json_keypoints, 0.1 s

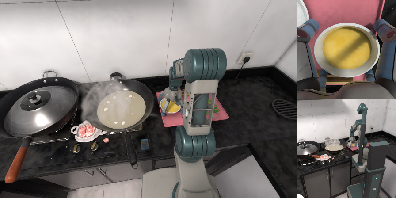R 561 38 80, 0 0 -100, 57 82 0, 153, tips 0 -86 157, 86 0 158, 0 86 158, -86 0 158. Base. Head 2 49. Camera 18 166 756, 66 2 -75, 3 -100 0
{"arm": {"points": [561.6, 37.6, 200.0, 512.2, -33.1, 80.0, 610.7, 108.6, 80.0], "thumb": [0.0, -85.9, 157.5], "index": [85.7, 0.0, 158.1], "middle": [0.0, 85.7, 157.6], "ring": [-85.7, 0.0, 157.9]}, "base": [0.0, 0.0, 0.000], "head": [0.030, 0.849]}

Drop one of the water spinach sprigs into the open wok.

{"arm": {"points": [561.6, 37.6, 200.1, 512.3, -32.9, 80.1, 610.6, 108.4, 80.1], "thumb": [0.0, -86.4, 157.6], "index": [86.4, 0.0, 158.0], "middle": [0.0, 85.4, 157.7], "ring": [-85.4, 0.0, 158.0]}, "base": [0.1, 0.0, 0.000], "head": [0.032, 0.848]}
